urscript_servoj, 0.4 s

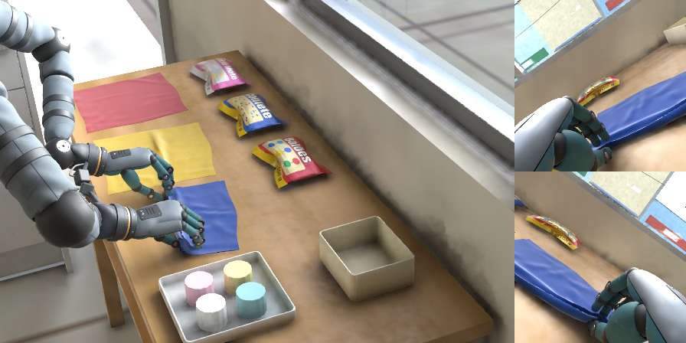R joints 33 49 -100 109 -45 -67 120, 383 -136 20, 46 10 -88, 89 0 46, 10, tips 15 35 124, 21 59 125, 4 59 125, -13 59 121, -28 60 109. L joints 49 27 -121 104 -31 -85 126, 383 42 20, 46 -12 -88, -88 -1 -47, 7, tips 14 -36 124, 21 -58 125, 4 -58 125, -12 -59 121, -28 -61 109. Torso joints 810. Camera 111 -1394 940, 27 81 -52, 93 -35 -6
servoj([0.5678, 0.8618, -1.7540, 1.9026, -0.7862, -1.1707, 2.0970]) # right
rq_move(229) # right
set_thumb([0.015, 0.035, 0.124]) # right
set_index([0.021, 0.059, 0.125]) # right
set_middle([0.004, 0.059, 0.125]) # right
set_ring([-0.013, 0.059, 0.121]) # right
set_little([-0.028, 0.060, 0.109]) # right
servoj([0.8474, 0.4695, -2.1090, 1.8157, -0.5336, -1.4820, 2.2000]) # left
rq_move(236) # left
set_thumb([0.014, -0.036, 0.124]) # left
set_index([0.021, -0.058, 0.125]) # left
set_middle([0.004, -0.058, 0.125]) # left
set_ring([-0.012, -0.059, 0.121]) # left
set_little([-0.028, -0.061, 0.109]) # left
set_torso([0.810])

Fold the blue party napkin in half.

servoj([0.5687, 0.8648, -1.7527, 1.9116, -0.7830, -1.1736, 2.0911]) # right
rq_move(209) # right
set_thumb([0.015, 0.029, 0.124]) # right
set_index([0.021, 0.064, 0.125]) # right
set_middle([0.004, 0.064, 0.125]) # right
set_ring([-0.013, 0.065, 0.121]) # right
set_little([-0.028, 0.067, 0.109]) # right
servoj([0.8488, 0.4714, -2.1070, 1.8253, -0.5320, -1.4870, 2.1939]) # left
rq_move(212) # left
set_thumb([0.015, -0.028, 0.124]) # left
set_index([0.021, -0.063, 0.125]) # left
set_middle([0.004, -0.063, 0.125]) # left
set_ring([-0.012, -0.064, 0.121]) # left
set_little([-0.028, -0.066, 0.109]) # left
